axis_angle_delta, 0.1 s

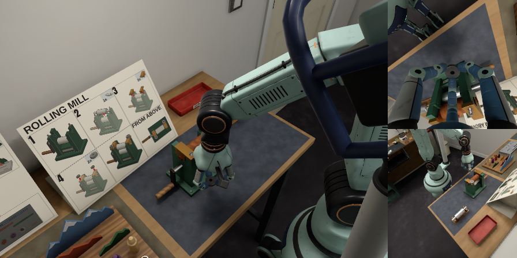R 279 121 134, 0 0 -100, 95 32 0, 24, tips 0 -20 146, 17 10 146, -17 10 146. Base. Camera 47 519 820, 40 -56 -73, -81 -59 0

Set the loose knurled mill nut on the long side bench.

position: 0.0 0.0 -3.3; rotation: 0.02 -0.02 -1.00 17.0; gripper: 0.9; thumb: 0.0 1.2 -0.5; index: -1.5 -1.0 -0.9; middle: 1.4 -0.8 -0.8
base: 0.0 0.0 0.0
